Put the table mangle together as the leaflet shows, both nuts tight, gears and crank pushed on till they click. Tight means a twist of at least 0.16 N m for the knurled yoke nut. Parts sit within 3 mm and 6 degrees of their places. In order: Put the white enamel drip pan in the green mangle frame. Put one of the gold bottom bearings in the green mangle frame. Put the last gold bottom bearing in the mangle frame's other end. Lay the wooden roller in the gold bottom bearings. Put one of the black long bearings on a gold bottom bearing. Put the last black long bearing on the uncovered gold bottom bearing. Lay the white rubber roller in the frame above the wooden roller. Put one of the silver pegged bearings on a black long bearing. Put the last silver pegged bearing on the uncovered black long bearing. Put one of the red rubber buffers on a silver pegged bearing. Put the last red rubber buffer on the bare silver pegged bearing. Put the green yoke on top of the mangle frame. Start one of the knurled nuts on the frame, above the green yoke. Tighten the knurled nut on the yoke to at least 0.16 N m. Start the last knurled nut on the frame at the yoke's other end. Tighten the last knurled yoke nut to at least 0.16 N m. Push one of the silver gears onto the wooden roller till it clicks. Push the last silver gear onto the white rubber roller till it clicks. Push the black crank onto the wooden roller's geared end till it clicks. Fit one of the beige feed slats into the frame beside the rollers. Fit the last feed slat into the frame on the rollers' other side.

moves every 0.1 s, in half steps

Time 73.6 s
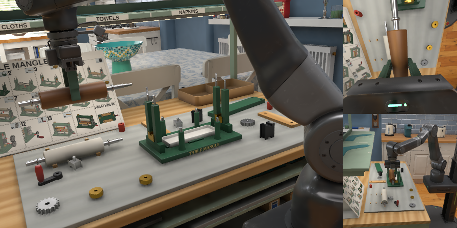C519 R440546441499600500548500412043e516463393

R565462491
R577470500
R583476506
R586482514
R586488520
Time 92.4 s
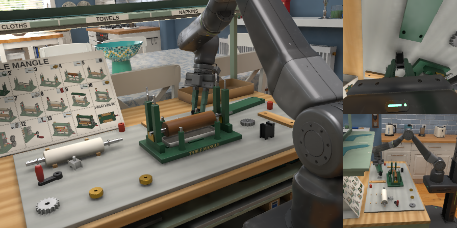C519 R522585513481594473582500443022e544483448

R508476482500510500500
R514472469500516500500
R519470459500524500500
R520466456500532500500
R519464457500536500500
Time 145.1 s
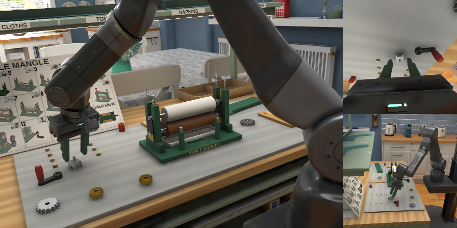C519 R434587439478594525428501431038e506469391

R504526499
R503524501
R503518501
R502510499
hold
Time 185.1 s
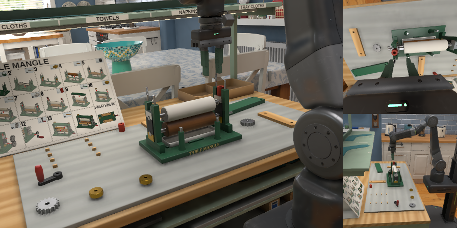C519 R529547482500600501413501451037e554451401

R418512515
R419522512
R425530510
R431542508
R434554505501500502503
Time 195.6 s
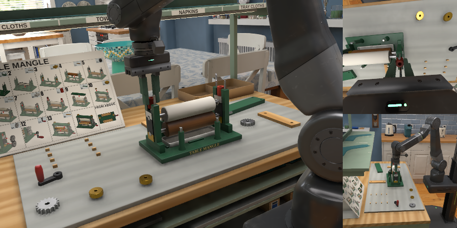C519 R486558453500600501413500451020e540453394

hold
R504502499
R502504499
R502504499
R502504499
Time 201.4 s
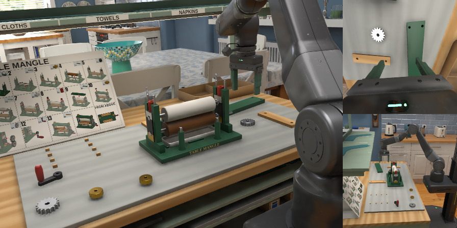C519 R565575524501600500439500579088e561472441

R477532553
R472530546
R474530539
R480528528
R488524519
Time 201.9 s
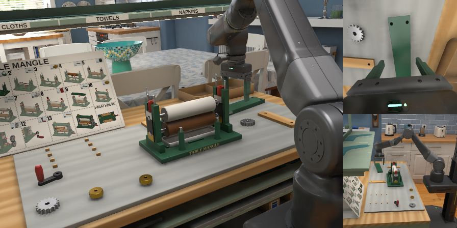C519 R559584535501600501439500579088e557483452

R493516511
R495510504
R497504499
hold
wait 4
R497498497
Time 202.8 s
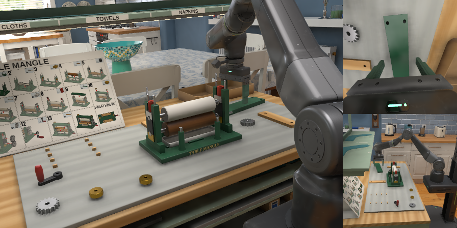C519 R558586536501600501439500579088e556485453

hold
R497498497
hold
hold
hold
R499502496500500500503
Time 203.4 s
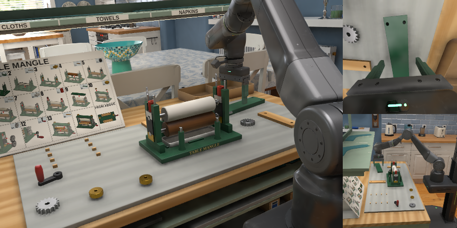C519 R558586536501600501439500579088e556485453

R499508496500500500494
R498516494
R498522494500500500494
R498524494
R499522496500500500494
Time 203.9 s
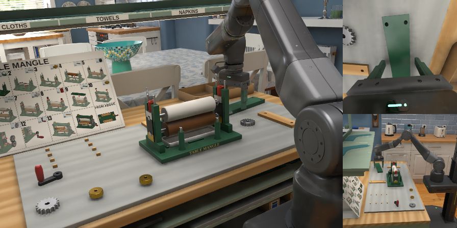C519 R557591535501600501439500579082e556487454

R499516498
R499510498500500500494
R499504498
R499500498501500502495
hold
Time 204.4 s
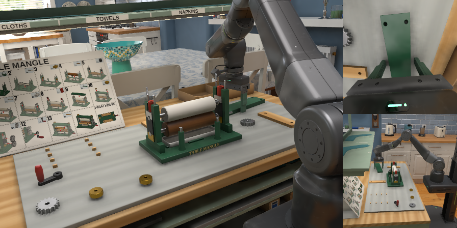C519 R557594536500600501439500579078e555488456

hold
hold
hold
R499498498500500500460
R499498498500500500460
R499498498502500499460
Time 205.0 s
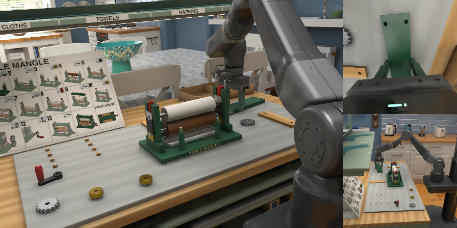C519 R557594536500600501439500579058e556488456

R499498498502500499490
R499498498499500498490
R499498498499500498490
R499498498502500499500
hold
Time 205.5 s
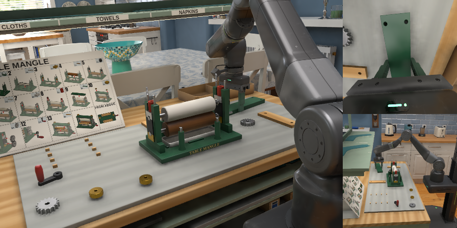C519 R557594536500600501439500579058e556488455

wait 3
R499492498
R500486500
R500474500
R501460497
R505452492502502499500
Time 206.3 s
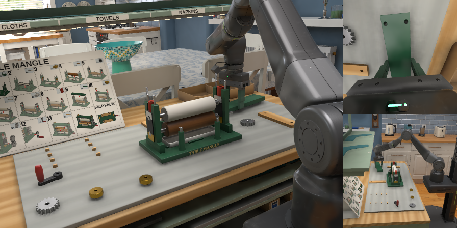C519 R557590536500600501439500579058e556486454

R510446481
R520446467500502500500
R528450454500504500500
R535452443499506498500
R534448436499506498500
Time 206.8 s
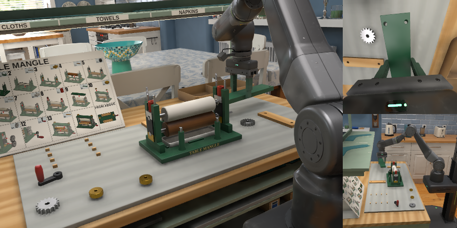C519 R563578526500600500442500581058e560475444

R528440437500506500500
R523432441502506499500
R517424447501506497500
R512416451499506498500
R505410456500506500500
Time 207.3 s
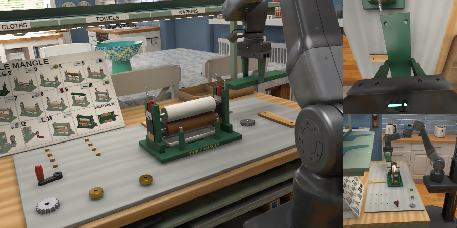C519 R569560511501600501447500585058e564462428

R500408458500506500500
R489416459
R479430459499504498500
R460452455
R441470453500502500500
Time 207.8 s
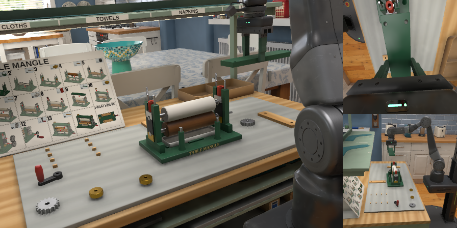C519 R565541500501600500450500587058e564454412

R425482451
R416488450
R413494448
R415496448
R417494447500502500500
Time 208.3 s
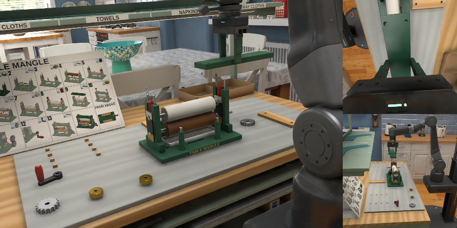C519 R543540487501600500451500587058e559450401

R416494445
R418496444
R419498446
R420498448
R421500452
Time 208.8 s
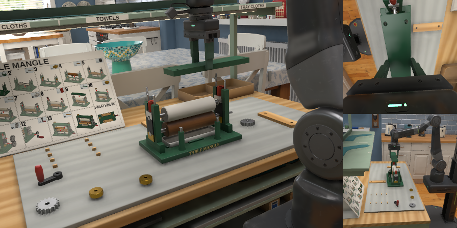C519 R521540473501600500452500588058e555449394

R434504458
R447508466500502500500
R463510475
R477512483
R488510491
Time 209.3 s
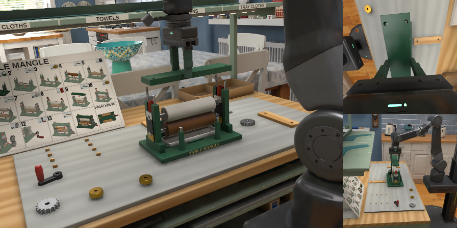C519 R507544465501600500453500588058e552449392

R496504495
hold
R501496497
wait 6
R504496499
hold
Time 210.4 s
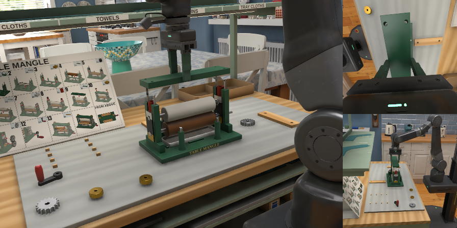C519 R507545465501600500453500588058e551449392

R503496497502498499500
hold
R501496496
R501496496
hold
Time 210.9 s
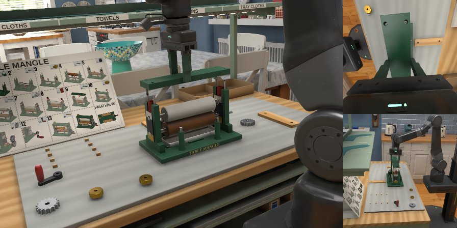C519 R507545464501600500452500588058e551449392

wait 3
R502496499
R504500499
R504502499
R503504497
R503504497
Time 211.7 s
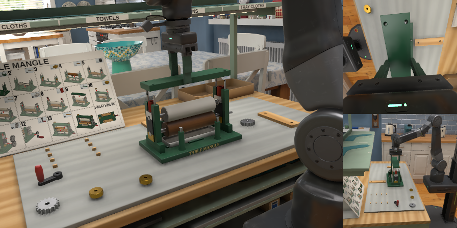C519 R507547464501600500452500588058e551449392

R502506499
R502506499
R501506497
R501504497
R502504499
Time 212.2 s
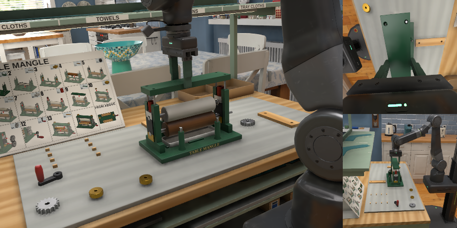C519 R507550464501600500452500588058e550450393

R502506499
R503506497
R503506497
R502504499
R502506499
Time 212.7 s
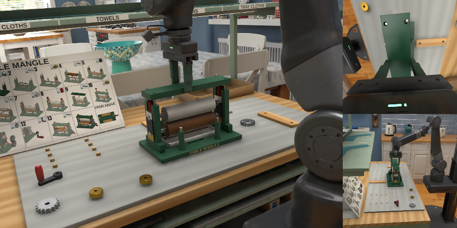C519 R507553464501600500452500588058e550450394

R502504499
R501504497
R501504497
R501506497
R504506499
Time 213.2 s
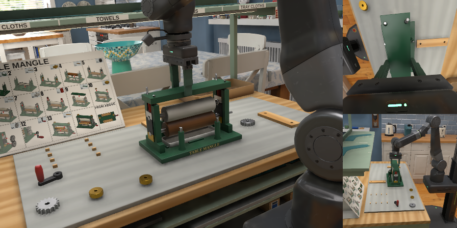C519 R507555464501600501452500588058e549450395

R503508497
R502496499
hold
hold
hold
hold
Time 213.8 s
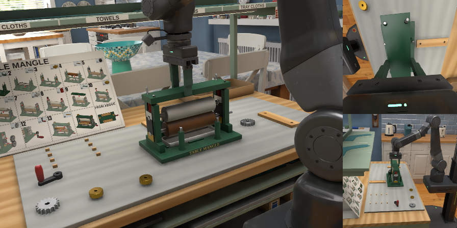C519 R507555464501600501452500588058e549450395

hold
R503500497500500500514
hold
hold
hold
hold
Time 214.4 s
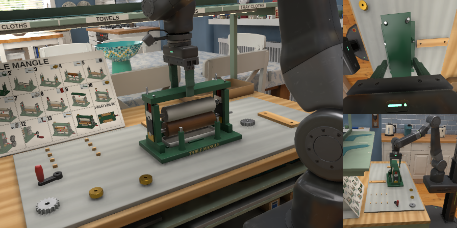C519 R507555464501600501452500588072e549450395

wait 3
R500492500
R501482502
R500470500
R499460498500498500500
R495458487500494500500
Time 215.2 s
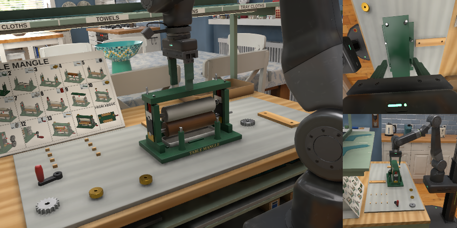C519 R507550464501600500451500587072e550450393

R490464474500488500497
R483478459500478500507
R477494447500472500504
R470504434500466500500
R467506427500464500504
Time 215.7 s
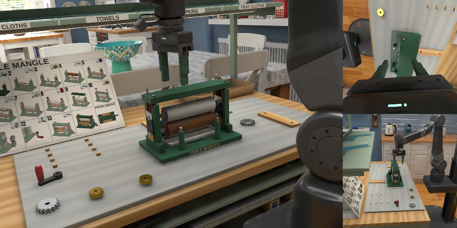C519 R502545452501600501434500575066e553448386

R467506427498462501500
R466506429498462501497
R464506430498462501500
R464504430500462500500
R469508431500464500500
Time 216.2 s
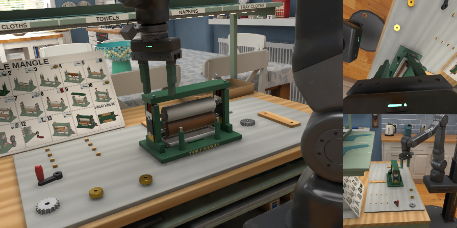C519 R492547433501600501412500547060e555447380

R474512433498464501496
R477522442498462501500
R479532454498462501500
R483542472498462501500
R488548485500462500500
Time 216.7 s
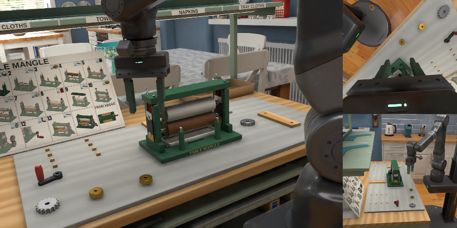C519 R486554419501600501401501513056e552447378

R490552489501464502500
R491554486499464503500
R492558484498462501500
R491560482500462500500
R492558484500464500500
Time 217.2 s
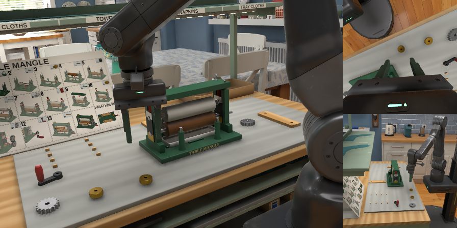C519 R483570415500600501402500478056e542450380

R495556487500468500497
R497552492501472502500
R498548494501476502493
R501540496500482500500
R501532497500488500500
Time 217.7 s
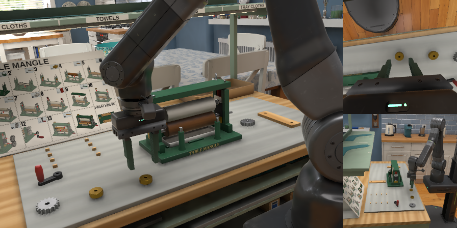C519 R481583413500600501411500455049e531453382

R502520499500494500500
R503512501500496500500
R504506501
hold
hold
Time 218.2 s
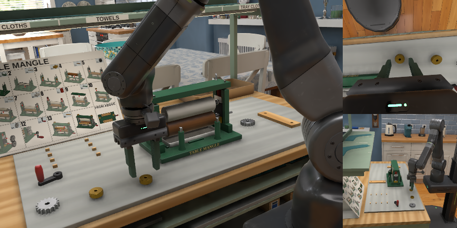C519 R482587413500600501413500452049e529455383

R500498500
hold
hold
hold
R501500502
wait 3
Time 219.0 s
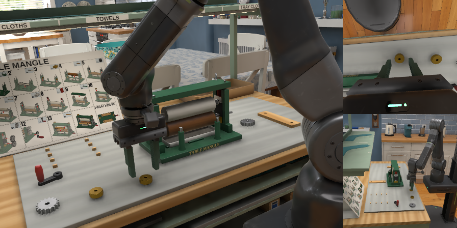C519 R481587413500600501413500452049e528455383

R502502499500500500503
R502506499500500500496
R502512499
R502518499500500500494
R503522501500500500504
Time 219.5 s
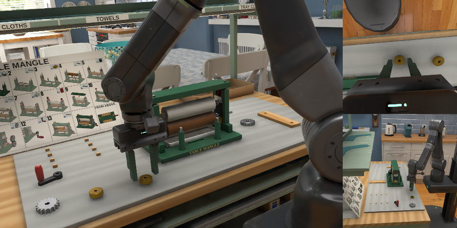C519 R482590413500600501413501452043e526456384

R503520503
R503514501
R504508499
hold
R502500499
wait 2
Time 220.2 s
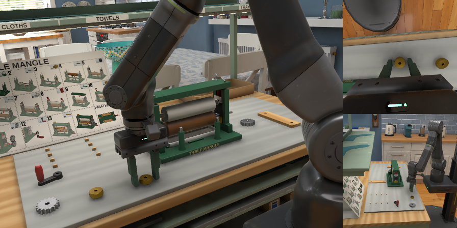C519 R482593413500600501413501452043e523457384

hold
hold
R503498501500500500493
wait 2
R502500499499500503504
hold
R502500499500500500493
hold
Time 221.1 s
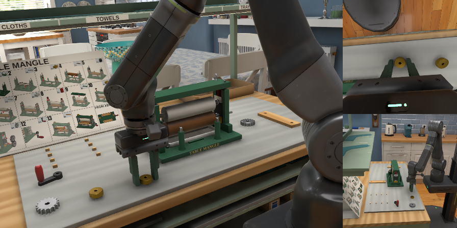C519 R482593413499600501412500452037e523457385

hold
R503498501500500500504
R503498501500500500493
hold
hold
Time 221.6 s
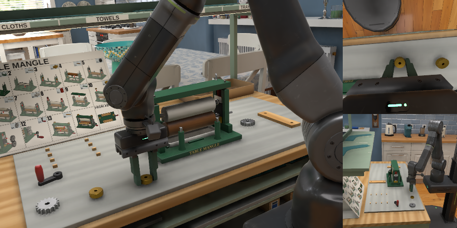C519 R482593414500600501413500452031e523457385

R502498499500500500504
R502498499500500500504
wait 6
R502494499
R502484499
R502470499
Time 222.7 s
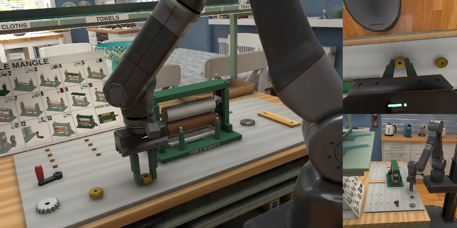C519 R482592413500600501412500452029e525457384

R503456503
R505440507
R507430512
R505420519
R504416524
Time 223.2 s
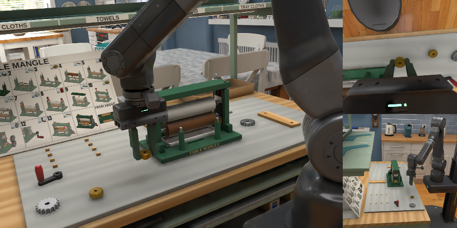C519 R483576416500600501413500452029e538451382

R503410533
R502406540
R502406542
R504412541
R505428549
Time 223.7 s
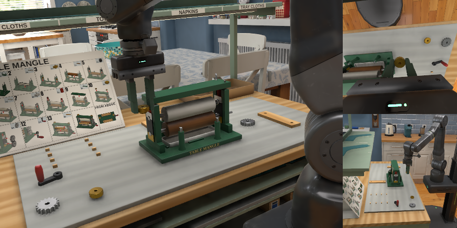C519 R483551426500600501413500452029e550448380

R502446559
R501466568
R501478574
R503484580
R503488578
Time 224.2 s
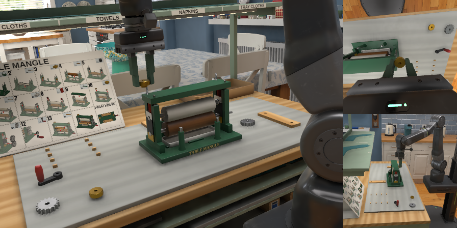C519 R483542445500600500413500452029e546449386

R502496563
R502504546
R503510531
R502512518
R502510510
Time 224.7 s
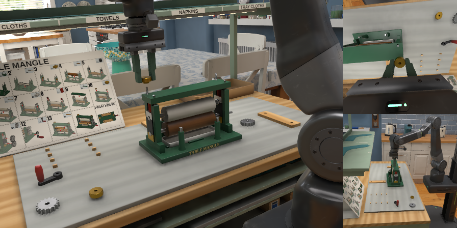C519 R484543457500600501413500452029e542452393

R502506506
hold
R502500499
hold
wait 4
R503498497
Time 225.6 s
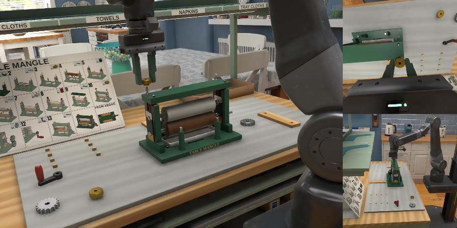C519 R484545458500600501413500452029e541452394

hold
hold
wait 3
R502500499
R504504499
R504504499
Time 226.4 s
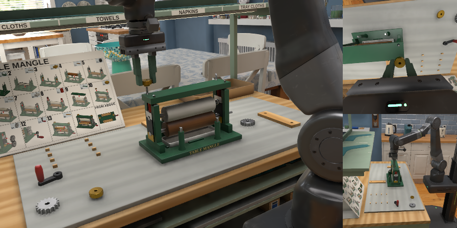C519 R484545457500600501413500452029e541452393

R502504499
R500504500
R500504500
R502504499
R502504499
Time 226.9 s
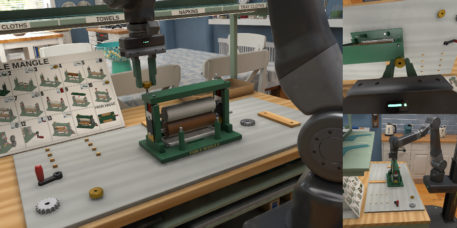C519 R484547458500600501413500452029e541452394

R502504499
R502504499
R504504499
R502504499
R502504499
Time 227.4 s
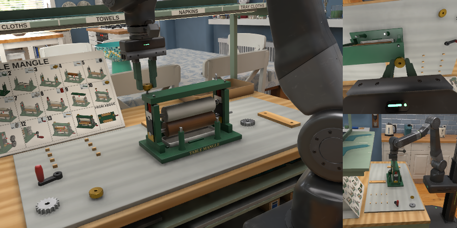C519 R484548458500600501412500452029e540452394

R502504499
R502504499
R501504497
R503504497
R504504499
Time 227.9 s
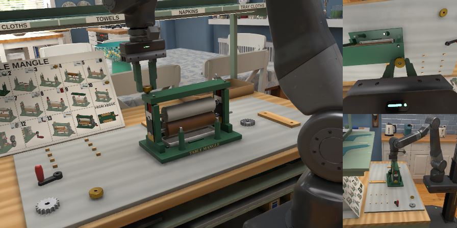C519 R484550458500600501413500452029e540453395

R504506499
R502498499
hold
hold
hold
hold
hold
R504498499500500500507
hold
hold
hold
hold
hold
R502498499
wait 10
R502498499500506500500
R502498499500518500500
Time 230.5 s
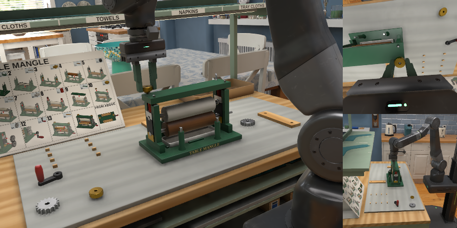C519 R484550458500600501411500455029e540453395

R502498499500528500500
R502498499500532500500
R502498499500532500500
R502498499500530500500
R502498499500530500500
